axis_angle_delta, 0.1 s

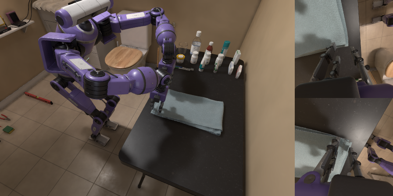R 610 -97 50, -8 -1 -100, -99 -10 8, 35. L 599 112 89, 1 0 -100, -100 0 -1, 42. Camera 811 -735 833, -26 64 -72, 93 38 0

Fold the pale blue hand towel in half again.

right position: -0.6 0.0 0.2; gripper: 5.8
